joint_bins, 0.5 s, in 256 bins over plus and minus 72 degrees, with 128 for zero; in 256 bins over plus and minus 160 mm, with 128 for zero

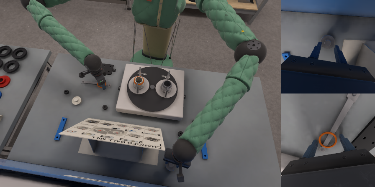R joints 91 48 -103 114 -95 78 -71, 702 -185 18, 0 0 -100, -67 -74 0, 72. L joints 95 34 -109 62 96 -69 26, 1040 334 59, 17 0 -99, -3 -100 0, 42. Torso joints 587. Base. Camera 1129 196 903, -43 -12 -89, -28 96 0

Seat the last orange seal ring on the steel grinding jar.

128 128 128 128 128 128 128 108 128 128 128 128 128 128 128 98 128 128 128 128
